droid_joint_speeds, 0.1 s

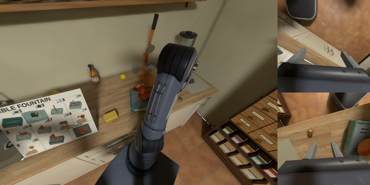R joints 44 4 -46 90 3 67 -51, 81 -619 143, 0 0 -100, 63 78 0, 44. L joints 16 6 0 89 -20 80 -14, 392 398 213, 0 0 -100, 0 100 0, 110. Torso joints 537. Base. Head -54 48. Camera 17 -64 639, 39 -54 -74, -81 -59 0

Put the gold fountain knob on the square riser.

[0.40, 0.33, -0.01, -0.16, 0.40, -0.04, -1.23, 0.60, 0.00, 0.00, 0.00, 0.00, 0.00, 0.00, 0.00, 0.00, 0.000, 0.000, 0.000, 0.00, 0.00, 0.00]
